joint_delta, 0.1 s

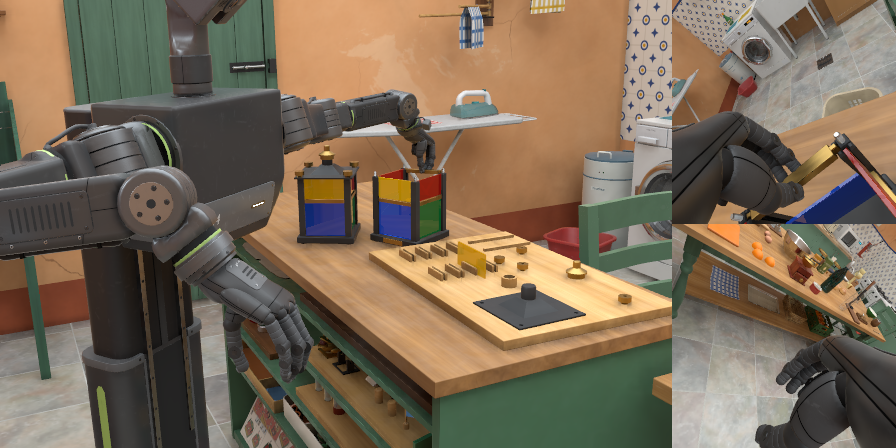R joints 112 96 -107 128 -97 59 -166, 415 -342 227, 0 0 -100, 94 34 0, 40, tips 13 13 104, 18 66 105, 3 66 106, -10 66 102, -23 68 92. L joints 108 115 -94 43 69 -56 10, 60 881 181, 0 0 -100, -16 -99 0, 7, tips 12 -29 105, 21 -48 106, 4 -49 105, -9 -36 47, -18 -35 42. Torso joints 785. Base. Camera 848 -928 572, -49 83 -26, 87 50 -3

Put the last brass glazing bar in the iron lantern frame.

R500500500500500500500501t500500500i500500500m500500500r500501500l500500500 L500500500500500500500493t502485495i498508497m500505498r500500500l500500500 B500500500
